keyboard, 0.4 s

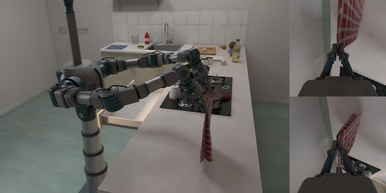R 261 533 1004, 53 85 3, -81 50 30, 4. L 328 530 1191, 40 84 -37, -82 50 28, 5. Base. Camera 1792, -2 42 91, 100 4 0

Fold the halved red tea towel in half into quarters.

-
